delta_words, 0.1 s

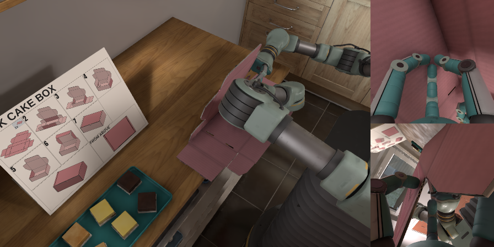R 222 743 761, -59 28 -76, 81 15 -57, 44, tips 0 -30 134, 26 15 133, -26 15 133. L 183 805 680, -56 76 33, -65 -65 39, 9, tips 0 13 146, 11 -6 147, -11 -6 147. Base. Camera 1686, 1 78 62, 100 -1 0

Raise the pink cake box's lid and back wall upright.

R left 12 up 2 away 9 tipnear 5 cw 1 tipright 6 close 2t500503498i500500500m500500500 L left 1 down 9 near 1 tipnear 1 open 29i515485506m483486507 B500500500
